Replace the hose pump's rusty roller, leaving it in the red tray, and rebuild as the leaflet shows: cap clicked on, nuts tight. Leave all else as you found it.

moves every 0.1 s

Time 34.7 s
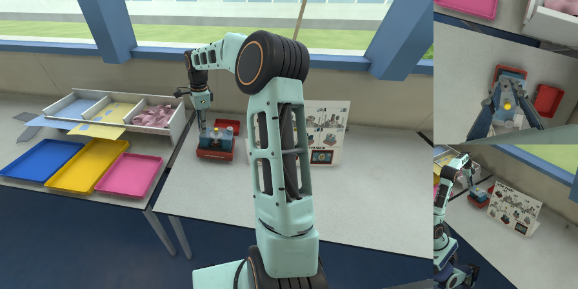C543 R481615401500600500466500594026e521525324

hold
R500495500
R500489500
R500486500
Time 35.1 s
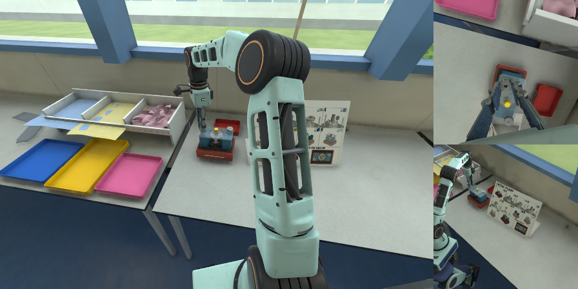C543 R481612401500600500466500594026e521524324

R500488500
R500493499
R500497500
hold
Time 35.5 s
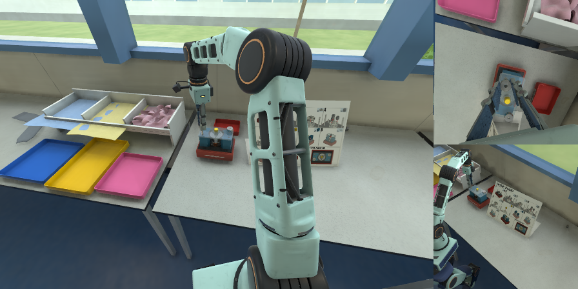C543 R481610401500600500466500594026e521524323

hold
R502498496500505500500
R506496490500512500500
R512496482500524500500
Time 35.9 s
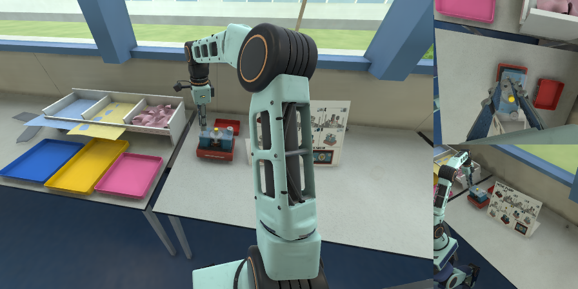C543 R483609398500600500478500598026e521522321

R518498474500536500500
R523499466500545500500
R526500462500550500500
R527504462499553500500
